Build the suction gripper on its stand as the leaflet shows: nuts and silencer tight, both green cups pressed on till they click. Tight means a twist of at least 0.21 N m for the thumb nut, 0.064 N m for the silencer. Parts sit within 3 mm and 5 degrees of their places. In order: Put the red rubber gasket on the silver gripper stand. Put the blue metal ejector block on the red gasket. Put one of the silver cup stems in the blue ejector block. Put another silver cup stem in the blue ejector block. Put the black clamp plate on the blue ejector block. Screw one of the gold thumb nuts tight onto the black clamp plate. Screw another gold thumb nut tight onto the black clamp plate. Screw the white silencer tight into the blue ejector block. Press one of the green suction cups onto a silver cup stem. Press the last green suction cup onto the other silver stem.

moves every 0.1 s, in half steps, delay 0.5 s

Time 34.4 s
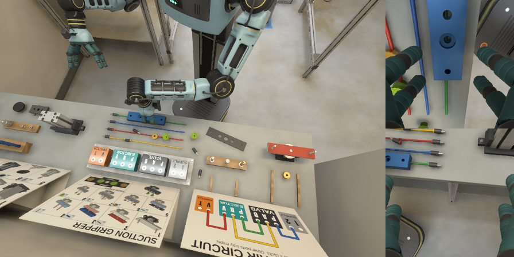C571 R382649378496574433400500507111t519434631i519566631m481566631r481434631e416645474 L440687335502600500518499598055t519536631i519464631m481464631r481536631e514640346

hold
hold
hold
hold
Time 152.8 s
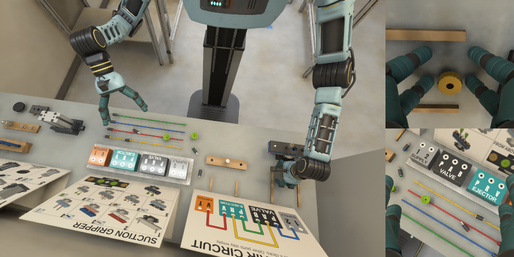C571 R438632310523574437406500465111t519434631i519566631m481566631r481434631e430628412 L587699263500600500517500599036t519526631i519474631m481474631r481526631e606621335

Lt500496500i500504500m500505500r500495500
Lt500495498i500508498m500508498r500492498
Lt500489496i500517494m500517494r500482494
Lt500486494i500521491m500523490r500477490
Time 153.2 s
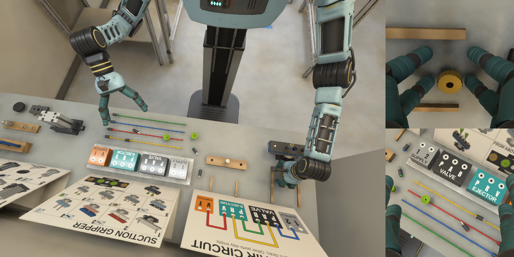C571 R438632310523574437406500465111t519434631i519566631m481566631r481434631e430628412 L587699263500600500517500599029t519523631i519477631m481477631r481523631e606621335

Lt500491497i500514494m500520492r500480492
L501498503t500507503i500489504m500501500r500499500
hold
Lm500502501r500498501
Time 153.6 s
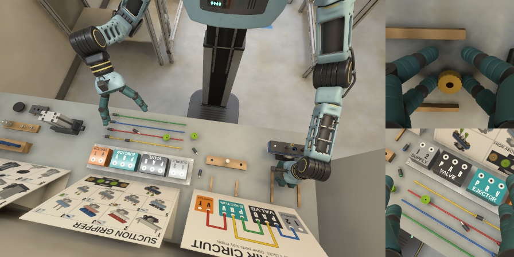C571 R438632310523574437406500465111t519434631i519566631m481566631r481434631e430628412 L587699263500600500517500599015t519516630i519485629m481480631r481521631e606621335

Lm500504500
Lr500496500
Lm500505499r500495499
hold
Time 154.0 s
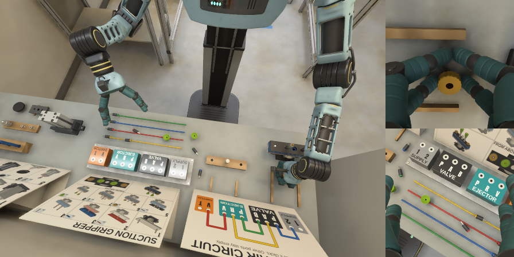C571 R438632310523574437406500465111t519434631i519566631m481566631r481434631e430628412 L587699263500600500517500599015t519516630i519485630m481479631r481521631e606621335

L501494503m500506499r500495499
L501484503r500494499
L501470503m500507498r500494498
L502458501r500493498e519490499
L501454503m500508498e522488498
L501458503
